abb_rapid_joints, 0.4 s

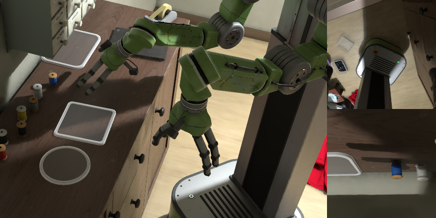R joints 0 -17 22 104 124 94 104, 496 -314 66, 45 -46 -77, 70 71 -1, 126, tips 19 -96 131, 18 97 132, -18 97 132, -18 -96 132. L joints 6 -13 96 35 107 163 -143, 499 238 232, 0 0 -100, 43 -91 0, 126, tips 18 74 147, 18 -74 147, -18 -74 147, -18 74 147. Torso joints 736. Camera 1052 946 1170, -41 -62 -67, -87 49 9
T_ROB_R: MoveAbsJ [0.3,-17.4,22.1,103.8,124.1,94.5,103.9], vmax, fine, tool0;
T_ROB_R: g_MoveTo 126.1;
T_ROB_R: Set_thumb [18.8,-95.7,131.0];
T_ROB_R: Set_index [18.4,96.7,132.2];
T_ROB_R: Set_middle [-18.4,96.8,132.4];
T_ROB_R: Set_ring [-18.4,-96.3,132.5];
T_ROB_L: MoveAbsJ [5.6,-13.4,96.4,34.7,106.9,162.6,-143.4], vmax, fine, tool0;
T_ROB_L: g_MoveTo 126.1;
T_ROB_L: Set_thumb [18.4,74.0,146.6];
T_ROB_L: Set_index [18.4,-74.0,146.6];
T_ROB_L: Set_middle [-18.4,-74.0,146.6];
T_ROB_L: Set_ring [-18.4,74.1,146.5];
Set_torso [736.0];

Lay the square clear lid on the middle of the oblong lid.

T_ROB_R: MoveAbsJ [-14.5,-10.2,22.5,96.4,116.2,103.8,109.9], vmax, fine, tool0;
T_ROB_R: g_MoveTo 126.0;
T_ROB_R: Set_thumb [18.7,-95.7,131.0];
T_ROB_R: Set_middle [-18.4,96.0,132.3];
T_ROB_R: Set_ring [-18.4,-95.8,132.5];
T_ROB_L: MoveAbsJ [5.6,-13.4,96.4,34.7,107.0,162.6,-143.5], vmax, fine, tool0;
T_ROB_L: Set_index [18.4,-74.1,146.5];
T_ROB_L: Set_middle [-18.4,-74.1,146.5];
